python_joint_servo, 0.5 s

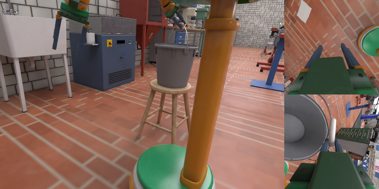R joints 111 74 -135 118 -118 116 -103, 223 -448 838, -31 -74 -59, -41 -46 79, 21. L joints 45 74 -72 127 46 -74 23, 332 273 725, 29 14 -95, -54 -80 -28, 64. Torso joints 689. Camera -214 631 796, 51 -78 -35, -83 -56 4
right.servo_j([1.938, 1.297, -2.352, 2.067, -2.060, 2.017, -1.790])
right.gripper.move(0.021)
left.servo_j([0.788, 1.293, -1.250, 2.212, 0.809, -1.296, 0.399])
left.gripper.move(0.064)
torso.move(0.689)

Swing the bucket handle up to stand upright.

right.servo_j([1.936, 1.292, -2.350, 2.067, -2.055, 2.018, -1.786])
right.gripper.move(0.042)
